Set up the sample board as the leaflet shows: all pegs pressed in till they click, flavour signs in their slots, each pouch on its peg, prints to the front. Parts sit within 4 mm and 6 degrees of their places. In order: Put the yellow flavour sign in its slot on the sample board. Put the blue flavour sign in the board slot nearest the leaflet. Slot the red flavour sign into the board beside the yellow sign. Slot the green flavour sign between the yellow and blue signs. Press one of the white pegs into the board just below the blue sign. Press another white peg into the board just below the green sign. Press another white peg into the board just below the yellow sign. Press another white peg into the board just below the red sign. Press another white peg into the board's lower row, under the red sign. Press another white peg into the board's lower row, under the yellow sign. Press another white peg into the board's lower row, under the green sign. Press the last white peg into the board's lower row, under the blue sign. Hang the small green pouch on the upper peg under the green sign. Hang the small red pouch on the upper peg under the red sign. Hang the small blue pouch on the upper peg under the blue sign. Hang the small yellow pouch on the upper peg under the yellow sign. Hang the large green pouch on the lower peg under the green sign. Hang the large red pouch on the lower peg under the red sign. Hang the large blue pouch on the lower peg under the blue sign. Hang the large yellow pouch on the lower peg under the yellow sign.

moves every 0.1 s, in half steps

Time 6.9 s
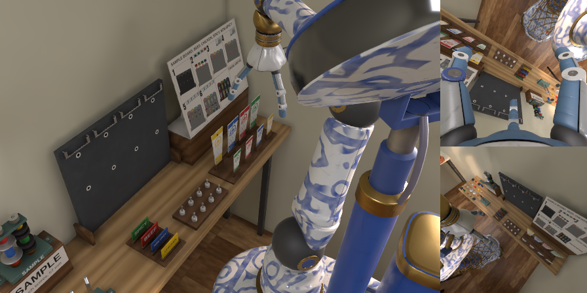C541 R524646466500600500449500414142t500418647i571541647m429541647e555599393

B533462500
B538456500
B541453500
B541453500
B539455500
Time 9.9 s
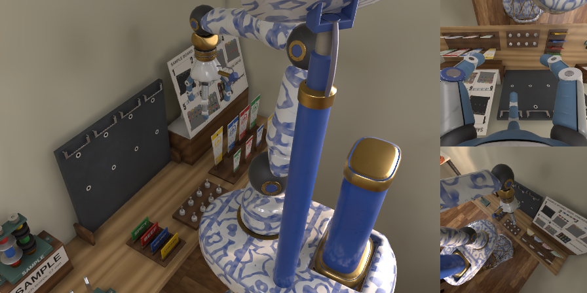C541 R486673492501600501409501459107t500436648i552530649m448530649e543597435

R447546454499532502500t500495498i506503497m494503497
R447546454499532502500t500501499
R449546455499532502500t500505500i494497500m506497500
R449546457499534502500t500517500i480489500m520489500
R449546457499532502500t500505500i497498500m503498500
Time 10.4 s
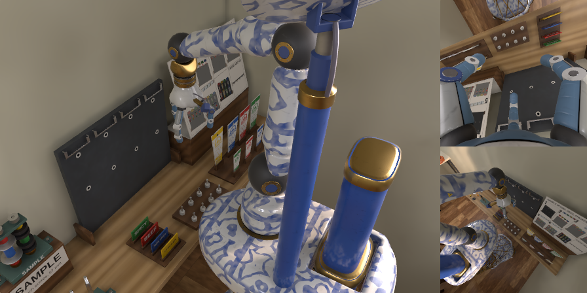C541 R472685480501600501401501488093t500443647i546527647m454527647e535596434

R454542460499528502500t500507500i493496500m507496500
R460536467499524502500t500494500i506503500m494503500
R468526475499520502500t500499500
R478518483499514502500
R490508491
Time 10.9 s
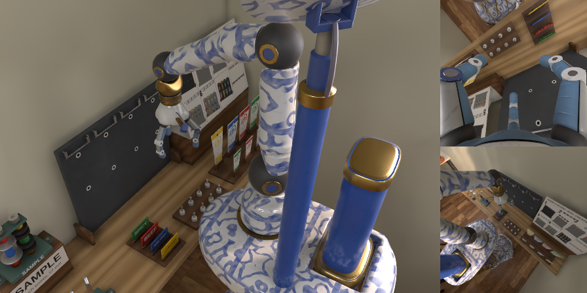C541 R464693473500600500400500506099t500441647i550529647m450529647e527596434

R499502497
R500500500
hold
Rt500504500i499499500m502499500
R499508491500504500500t500505500i497498500m504498500
R495520482500508500500t500513499i486492499m514492499
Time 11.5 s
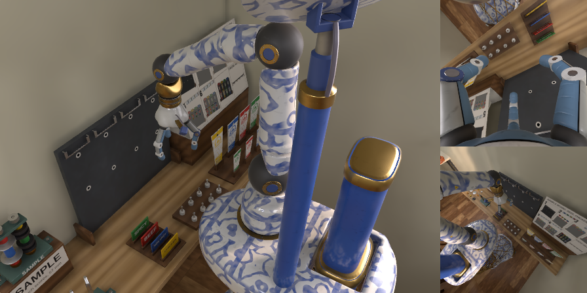C541 R463694472500600500400500508094t500445647i548528647m452527647e526596434

R495534469500512500500t500503500i497499500m502499500
R494546460500516500500t500503500i496498500m504498500
R491556449500518500500t500501500i497499500m503498500
R489564442498522499500t500510499i487493498m513493498
R489568440499524502500t500504500i497498500m503498500
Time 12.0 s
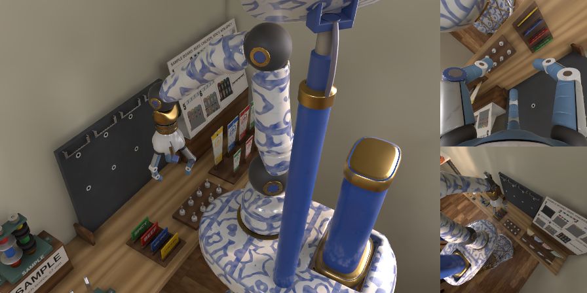C541 R461709459501600500403501525070t500455646i536521646m464521646e521596433

R491568443499522502500t500505500i496497500m504498500
R491566443499522502500t500504501i499499501m501499501
R489566440499524502500t500505500i496497500m504498500
R490568438499524502500t500505500i496498500m504497500
R489568440497522501500t500505500i495497500m505497500
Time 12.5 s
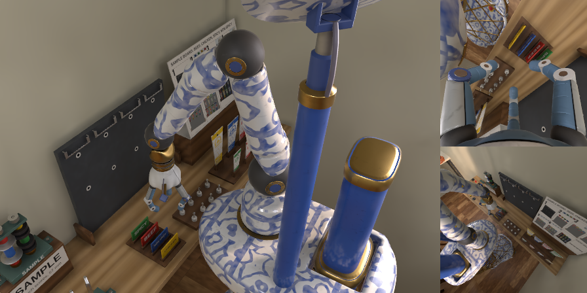C541 R459727443500600501410500544061t500461647i533519647m467519647e507599430

R487572448497520501500t500505500i495498500m504497500e425524472
R489574457499518502500t500507500i495497500m505498500
R493572468i495497500m505498500
R495566482t500507500i496497500m506497500
R496552492i496497500
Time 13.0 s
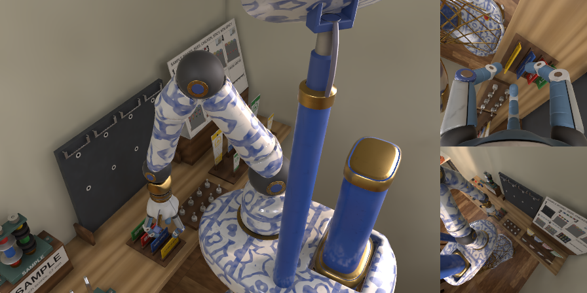C541 R457746435500600501415500553044t500470647i526515647m474515647e487607424

R497536495t500505500i495497500m504497500
R501518496t500505500i495498500m504497500
Rt500504499i495497498m505497498
Rt500513495i485491493m516491493
Rt500503499i496498499m504498499
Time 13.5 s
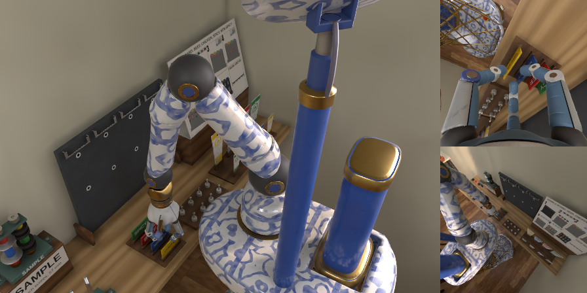C541 R457749434500600500415500553020t500481644i516509643m485509643e482610426

Rt500507498i491495497m509495497
Rt500494503i507504504m493504504
R499502502t500492502i509505503m491505503
R499506502t500491502
R501508503t500494501i507504501m493504501
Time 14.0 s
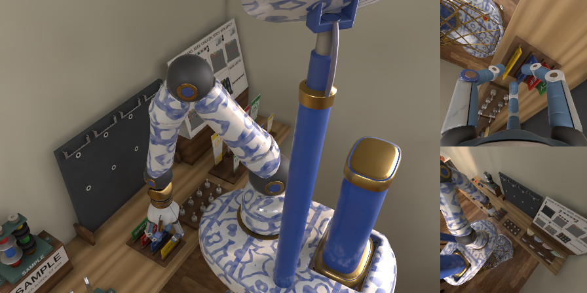C541 R456750434500600500415500553035t500474646i522513646m478512646e482610426

R501510503t500495500i505503500m495503500
R501510503500502500500t500497500
R501510504
R501510503
R501512503
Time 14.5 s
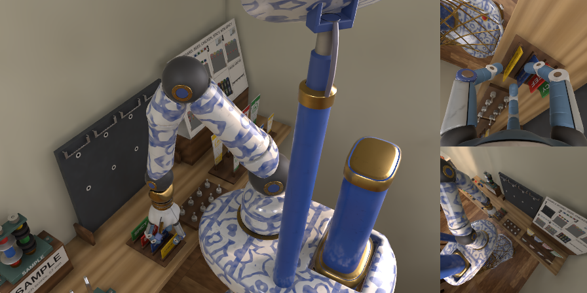C541 R457753435500600500416500554043t500470646i526515646m474515646e479612428

R499512502
R499510502
R502510501
R502512501
R500512500
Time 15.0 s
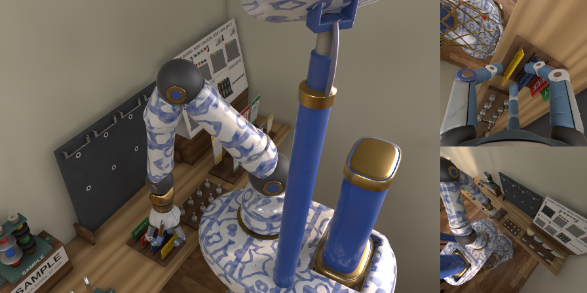C541 R457756435500600500416500554043t500470646i526515646m474515646e476614429

R500510500
R502510501
R502512501
R500512500
R500510500
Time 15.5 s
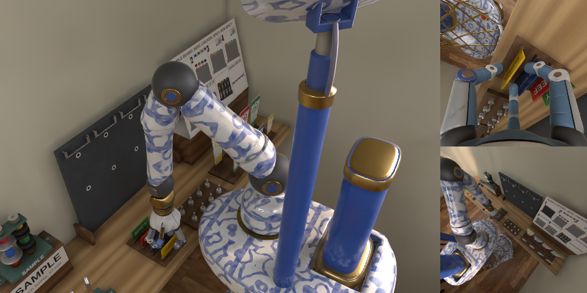C541 R457759435500600500416500554043t500470646i526515646m474515646e473616431

R500508500
R500506500
hold
hold
R500498500t500501500i499500500
R500496500t500505500i496498500m504498500
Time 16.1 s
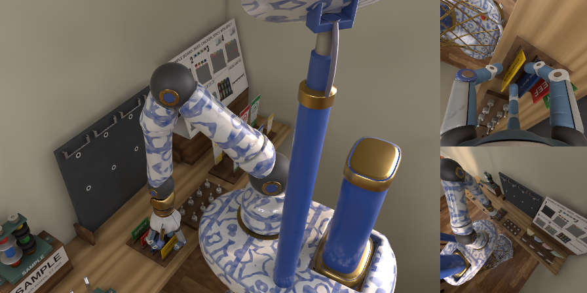C541 R457760435500600500416500554043t500470646i526515646m474515646e472617431

R500496500
Rt500505500i496498500m504498500
Rt500505500i496498500m504498500
Rt500505500i496498500m504498500
Rt500505500i496498500m504498500
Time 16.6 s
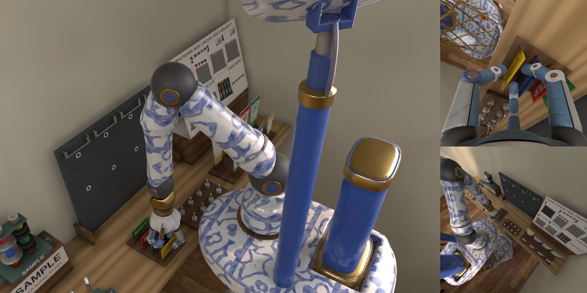C541 R457760435500600500416500554030t500478646i520512646m480512646e472617431

Rt500505500i496497500m504497500
Rt500505500i496497500m504497500
Rt500505500i496497500m504497500
Rt500505500i496498500m504498500
Rt500505500i496498500m504498500
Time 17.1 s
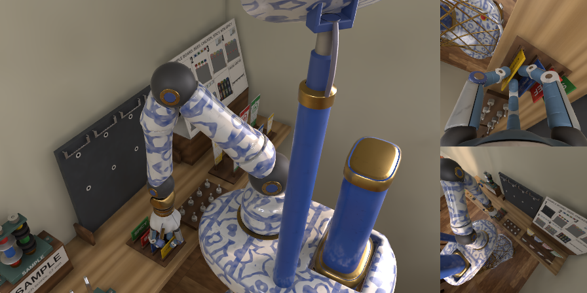C541 R457760435500600500416500554016t500486647i515508647m485508647e472617431

Rt500505500i496498500m504498500
Rt500505500i496498500m504498500
Rt500503500i496497500m504497500
Rt500499500i495497500m500499500
Ri495496499
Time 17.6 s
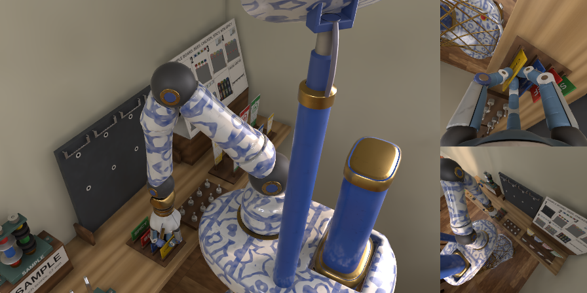C541 R457760435500600500416500554008t500489647i511507647m489507647e472617431

Ri494496499m499500499
Rt500502499i498498499m502499499
Rt500509496i492495495m510495495
Rt500515492i486491489m517491490
R500496500t500518490i482488486m519488487
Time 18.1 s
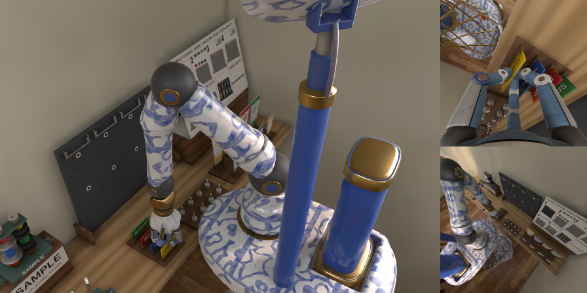C541 R457760435500600500416500554002t500490647i506505646m493505645e472617431

R500490500m515489489
R500486500i484488488m514489490
R500482500
R500478500i485487488
R500476500
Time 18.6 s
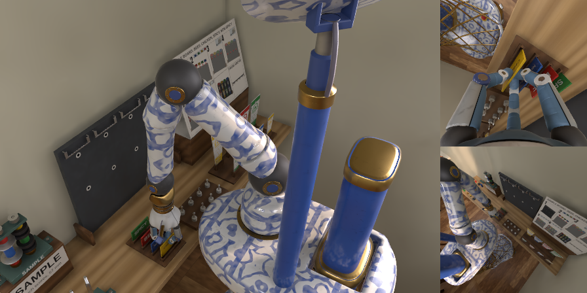C541 R457756435500600500416500554000t500490646i505505646m494505644e476614429

R499476502
R500480500
R500486500
R500490500i485487488m513488490
hold
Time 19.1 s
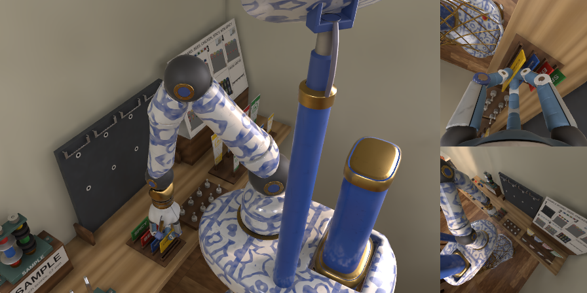C541 R457751435500600500416500554000t500490646i505504646m494505644e480611428

hold
Ri483489487m516490489
hold
R499496502
R497486503
R494474505
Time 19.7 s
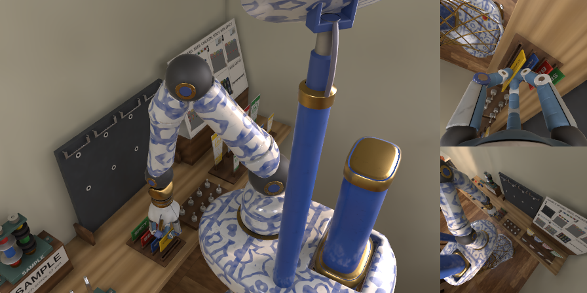C541 R456750436500600500416500554000t500490646i505505645m494505644e482610427

R493458510
R489444515
R486430519
R483422522
R481418526501500498500
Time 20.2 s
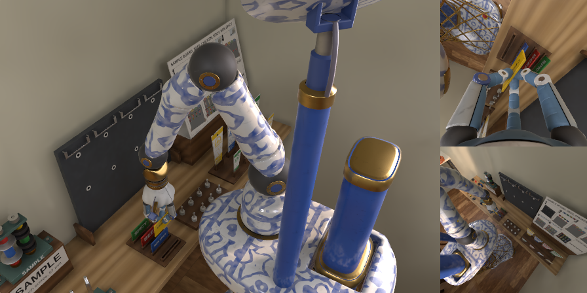C541 R453734440499600500416499554000t500490646i505505645m494505644e495603426

R481420528
R478422529
R473422531502500501500
R470424535
R469428538502500501500m515490489
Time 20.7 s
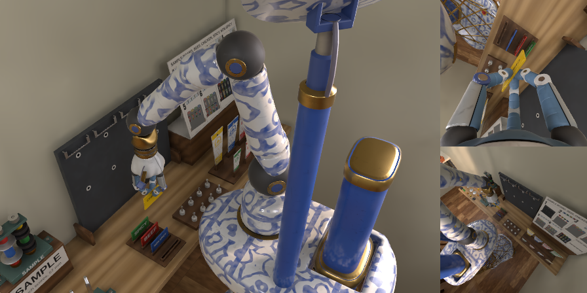C541 R447713448499600500416499554000t500490646i505505645m494505644e508598429

R467428540502500501500
R467428540504500501500
R469428538
R469428538502500501500
R467428540501500503500
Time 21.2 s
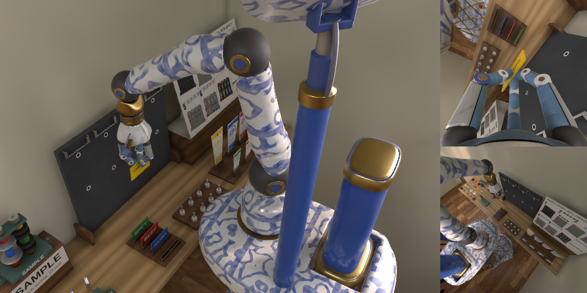C541 R439694458498600502416497554000t500490646i505505645m494505644e510598431

R467430538
R469430538504500501500
R467430538504500501500
R467430540
R465432539501500503500
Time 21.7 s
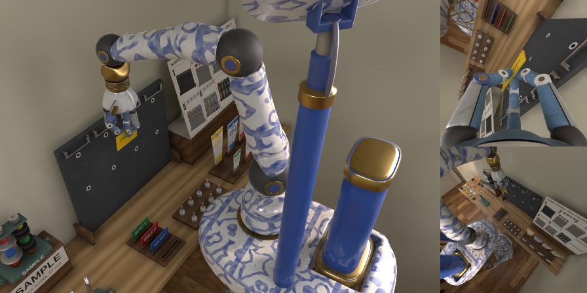C541 R430675468496600504416495554000t500490646i505505645m494505644e506599432

R455444543
R446460546e433524506
R442486545502500501500
R444504537
R457510530
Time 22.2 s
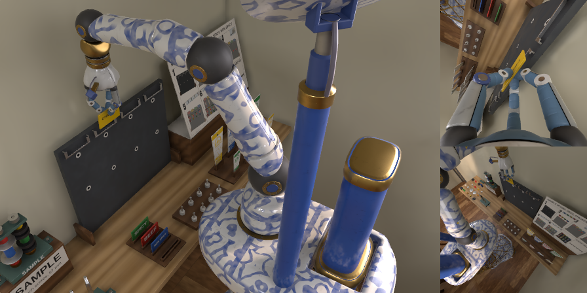C541 R417666479496600505416494554000t500490646i505505645m494505644e490605434

R468508521
R482504511
hold
hold
hold
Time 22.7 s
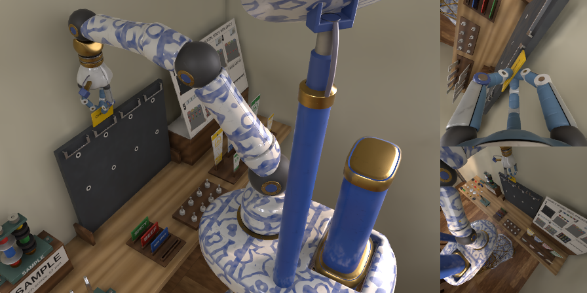C541 R413668482495600505416493554000t500490646i505505645m494505644e485608436

R500502500
R500504500
R497506501498500499500
R497506501497500497500
R497508501
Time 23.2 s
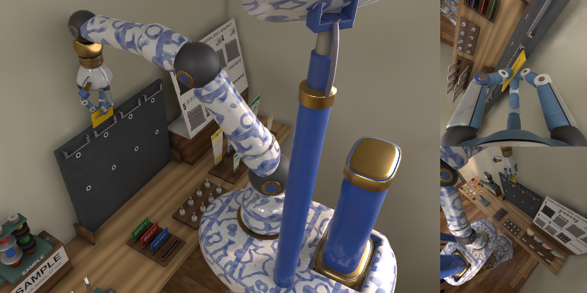C541 R412669482496600504416495554000t500490646i505505645m494505644e484609437

R497508501499500497500
R499508502499500497500
R499506502
R497506501
R500506500
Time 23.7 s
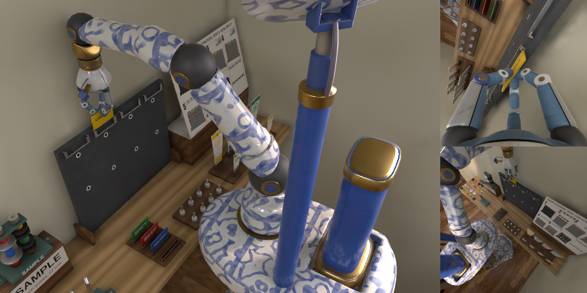C541 R412671482498600503416497554000t500490646i505505645m494505644e483610437

R500508500
R500508500
R500508500
R500508500
R500508500
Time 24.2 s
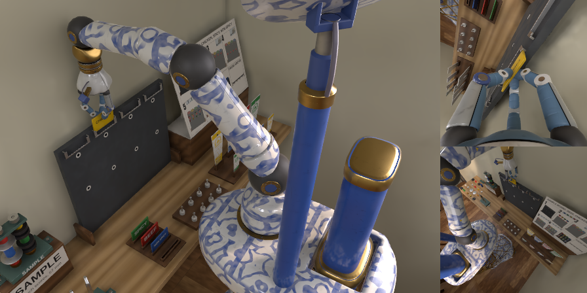C541 R412673482498600503416497554000t500490646i505505645m494505644e483610437

R500508500
R500506500
R502506501
R502508501
R500510500
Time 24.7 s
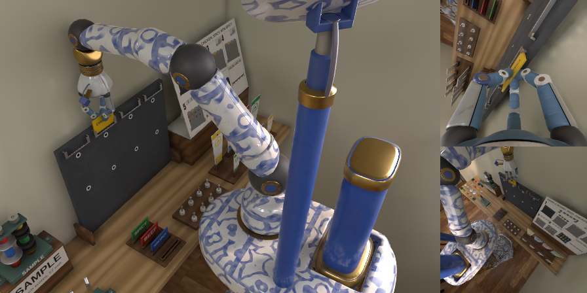C541 R412675482498600503416496554000t500491646i505505645m494505644e483610437

R500498500
hold
hold
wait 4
R500500500
R499502502
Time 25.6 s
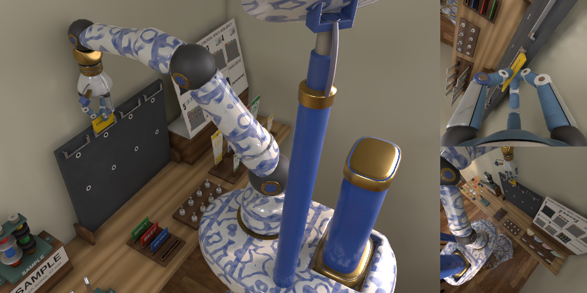C541 R412675482498600503416496554000t500491646i505505645m494505644e483610437

R499504502
R500504500
R500504500
R500504500
hold
hold
R500500500
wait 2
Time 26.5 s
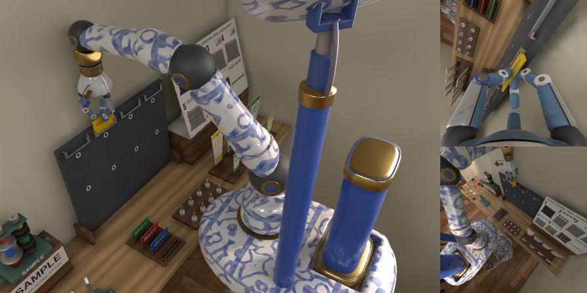C541 R412675482498600503416496554001t500490646i505505645m494505645e482610437

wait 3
Rt500508496i491494494m508494495
Rt500499500i499500500m501500500
Ri501500500m499500500
Rt500499500i501501500m499501500
Rt500499499i502500499m498501499
Rt500498499i502501499m498501499
Rt500491500i509504500m492504501
Rt500486501i517508501m484507502
Rt500484501i518508501m483508502
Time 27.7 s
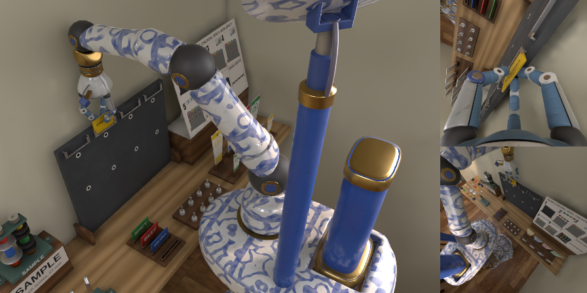C541 R412676482498600503416497554019t500481646i514510646m486510645e482610437

Ri512506501m488505501
hold
Ri502501500
R500492500i501500500
R500480500
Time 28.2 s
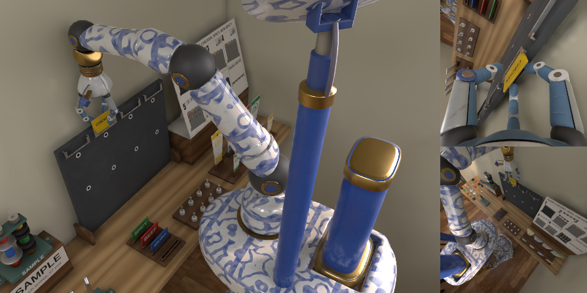C541 R412675482498600503416496554043t500470647i526515646m474515646e482610437

R500470500
R500468500
R500468500
R500468500
R505474497
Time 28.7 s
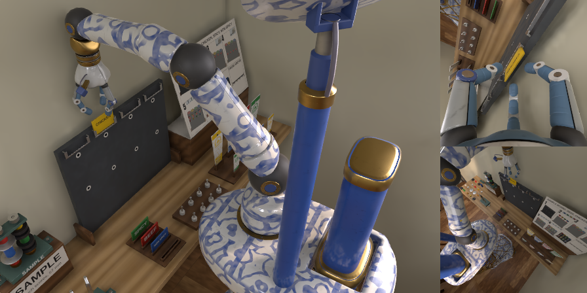C541 R412668482498600503416496554044t500470647i526515646m474515646e483610438

R516488490
R529496480
R545496470
R556502463
R560514456498500499500
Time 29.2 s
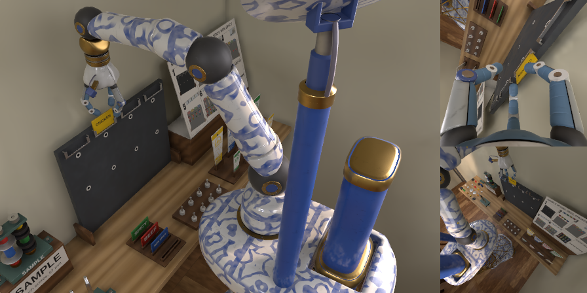C541 R419665478497600503416496554044t500470647i526515646m474515646e493604434

R554532454
R541554456
R530566459499500497500
R527572460
R526572464
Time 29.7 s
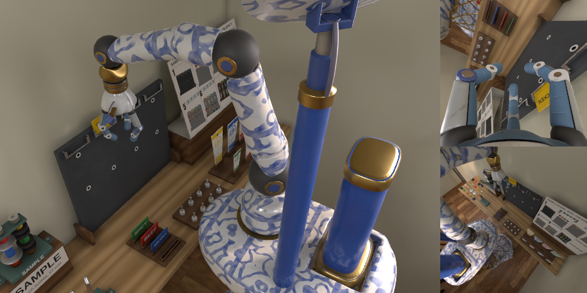C541 R431680465498600502416497554044t500470647i526515646m474515646e505599431

R528574465498500499500
R526574464
R524574464498500499500
R524572464
R524572464
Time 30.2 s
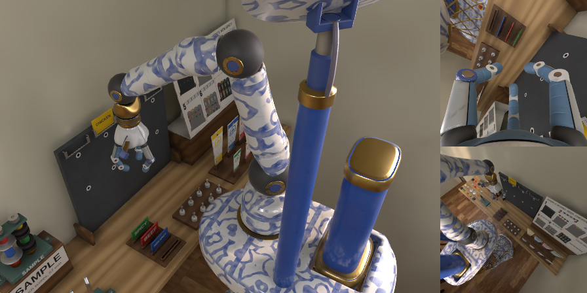C541 R438700456499600501416498554044t500470647i526515646m474515646e507599430

R525574462498500499500
R527574462
R524574464
R524574464498500499500
R523576465
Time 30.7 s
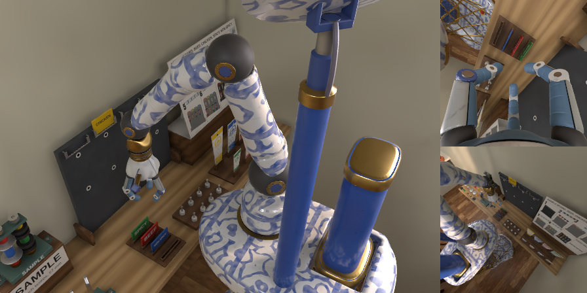C541 R445720446500600500416499554044t500470647i526515646m474515646e501600428

R520578471e453518483
R515580478
R511584487
R506582494
R503572497
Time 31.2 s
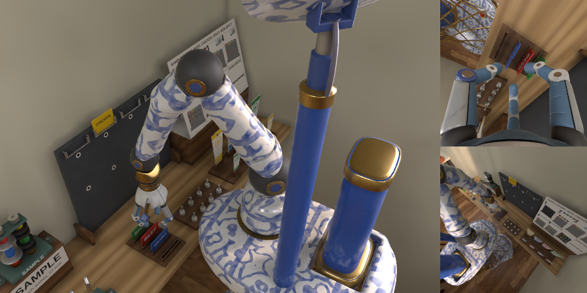C541 R448742441500600500416500554044t500470647i526515646m474515646e485608426

R501558498
R500542500
R500526500
R500510500500500500500
hold
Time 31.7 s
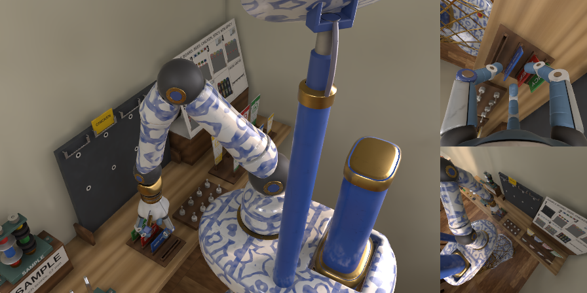C541 R449752440500600500416500554044t500470647i526515646m474515646e476614428

hold
R500502500
R500506500
R498512499
R498518499
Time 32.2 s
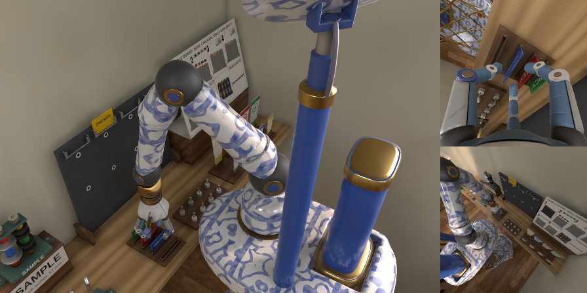C541 R448754440500600500416500554044t500470647i526515646m474515646e475614429

R499520502
R501522503
R500520500
R500518500
R500514500
